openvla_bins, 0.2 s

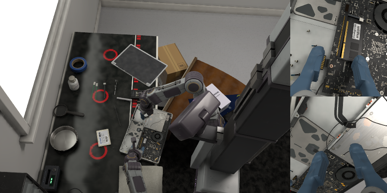R 5 106 1588, -1 57 82, 79 -50 35, 30. L -39 284 1535, 18 -21 96, 96 26 -12, 38. Base. Camera 1491, 4 -53 -85

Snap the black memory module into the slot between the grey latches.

128 128 128 128 128 128 106 128 126 130 128 128 128 136 128 128 128
